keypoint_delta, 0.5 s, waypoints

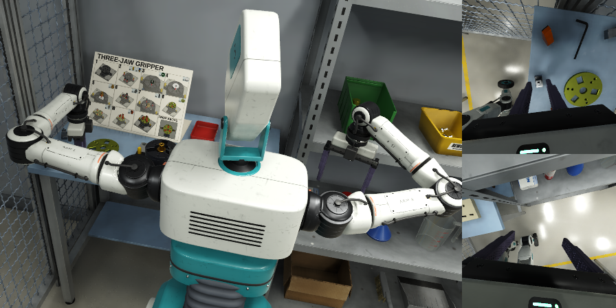R 448 787 997, 0 100 0, 88 0 -47, 128. L -421 917 1163, 0 100 -1, -14 1 99, 38. Base. Camera 969, 7 58 81, 99 -12 0

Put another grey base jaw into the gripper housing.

R500500500 L498522499501501501501501501 B500500500
